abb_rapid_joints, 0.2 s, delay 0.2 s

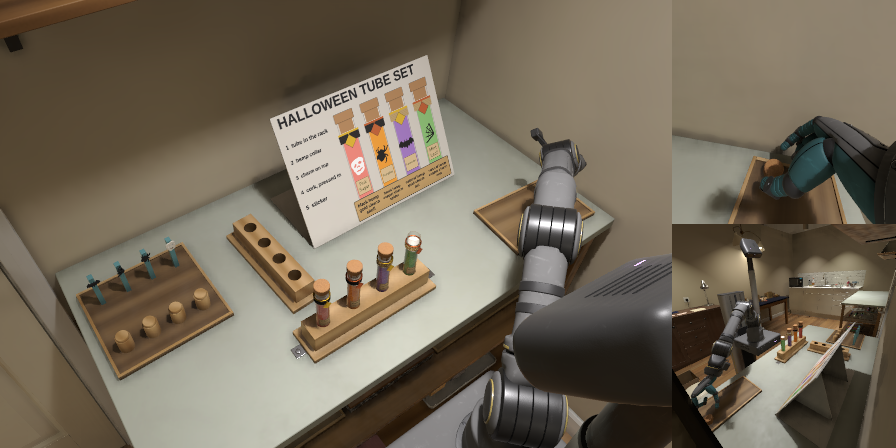R joints 47 50 -12 63 -19 26 82, 429 -556 67, 47 -17 -87, -33 -94 0, 28, tips 13 11 104, 13 68 105, 5 37 62. Torso joints 504. Base. Camera -71 432 960, 55 -39 -74, -58 -82 0
MoveAbsJ [47.0,49.9,-12.3,62.9,-19.2,26.2,82.3], vmax, fine, tool0;
g_MoveTo 28.4;
Set_thumb [12.9,11.1,104.2];
Set_index [12.7,67.7,105.5];
Set_middle [5.0,36.6,62.4];
Set_torso [503.7];
Set_base [0.0,0.0,0.0];

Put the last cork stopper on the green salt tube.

MoveAbsJ [47.6,54.0,-12.6,60.6,-19.0,24.4,82.8], vmax, fine, tool0;
g_MoveTo 28.1;
Set_thumb [13.0,11.2,104.2];
Set_index [12.7,67.9,105.5];
Set_middle [5.6,36.9,62.6];
Set_base [0.0,-0.2,0.0];
